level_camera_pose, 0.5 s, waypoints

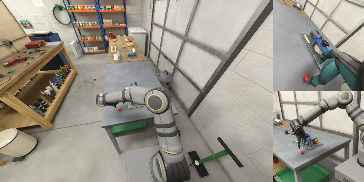R -132 559 437, -9 98 15, 75 -3 66, 56, tips 12 5 104, 20 74 105, 5 74 105. Base. Camera 626, 0 69 72, 100 0 0
R467640359491598515575497566056t500500500i500500500m500500500 B500500500

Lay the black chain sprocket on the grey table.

R481622375488597520575496566057t500499500i500501500
